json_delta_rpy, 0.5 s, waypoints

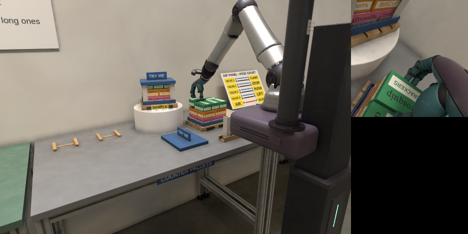R 685 -95 989, 1 0 -100, 100 1 1, 54, tips 16 9 124, 24 78 125, 6 78 126, -10 43 56, -22 42 51. Base. Camera -390 695 1275, 82 -48 -29, -51 -86 -3

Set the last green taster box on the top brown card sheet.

{"arm": {"position": {"x": -0.2, "y": -0.4, "z": -1.7}, "rotation": {"roll": -0.1, "pitch": -0.3, "yaw": 0.0}, "grip": 0.80, "thumb": {"thumb_x": -0.8, "thumb_y": -9.7, "thumb_z": 0.0}, "index": {"index_x": 0.0, "index_y": 12.4, "index_z": 0.0}, "middle": {"middle_x": 0.0, "middle_y": 12.7, "middle_z": -0.3}, "ring": {"ring_x": 0.0, "ring_y": -0.7, "ring_z": 4.2}, "little": {"little_x": -0.1, "little_y": -1.6, "little_z": 3.6}}, "base": {"forward": 0.0, "left": -0.2, "turn_left": 0.0}}
